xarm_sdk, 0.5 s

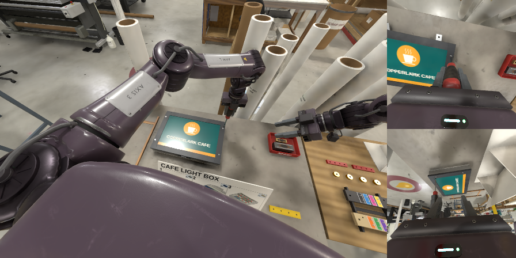R 518 -187 1176, -6 71 -71, -100 -8 1, 47. L 604 23 1092, 0 0 -100, 27 -96 0, 29. Base. Head 23 57. Camera 123 24 1626, 49 21 -84, 39 -92 0
right.set_servo_cartesian([517.7, -186.7, 1176.0, 179.5, 45.1, -85.8])
right.set_gripper_position(360)
left.set_servo_cartesian([603.9, 23.0, 1092.1, -179.8, -0.2, 15.4])
left.set_gripper_position(224)
base.move(0.0, 0.0, 0.0)
head.move(22.9, 57.3)

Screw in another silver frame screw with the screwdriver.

right.set_servo_cartesian([517.3, -186.6, 1175.1, 179.5, 45.0, -85.9])
left.set_servo_cartesian([605.0, 24.5, 1091.4, -180.0, -0.2, 75.0])
left.set_gripper_position(4)
